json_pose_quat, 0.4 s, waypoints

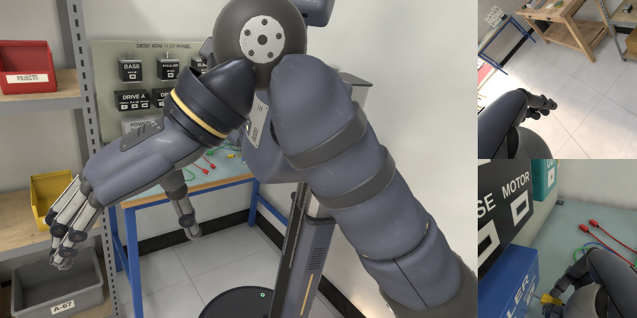R 102 -764 70, 15 -51 -85, -96 -27 0, 0, tips 17 35 125, 16 56 125, 7 45 62, -10 43 55, -22 42 50. L 389 470 442, 0 0 -100, -100 0 0, 96, tips 15 12 123, 21 -106 124, 4 -106 125, -13 -107 122, -28 -104 102. Base. Camera 360 731 666, -24 -86 -46, -97 22 9
{"right": {"position": [0.102, -0.764, 0.070], "rotation": [0.165, 0.767, -0.580, 0.221], "gripper": 0.000, "thumb": [0.017, 0.035, 0.125], "index": [0.016, 0.056, 0.125], "middle": [0.007, 0.045, 0.062], "ring": [-0.010, 0.043, 0.055], "little": [-0.022, 0.042, 0.050]}, "left": {"position": [0.389, 0.470, 0.442], "rotation": [0.000, 0.707, -0.707, 0.000], "gripper": 0.096, "thumb": [0.015, 0.012, 0.123], "index": [0.021, -0.106, 0.124], "middle": [0.004, -0.106, 0.125], "ring": [-0.013, -0.107, 0.122], "little": [-0.028, -0.104, 0.102]}, "base": [0.000, 0.000, 0.000]}

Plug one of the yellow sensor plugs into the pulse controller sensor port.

{"right": {"position": [0.104, -0.773, 0.070], "rotation": [0.165, 0.767, -0.579, 0.221], "thumb": [0.018, 0.056, 0.117], "index": [0.020, 0.037, 0.117], "little": [-0.021, 0.041, 0.051]}, "left": {"position": [0.389, 0.470, 0.441]}, "base": [0.000, 0.000, 0.001]}
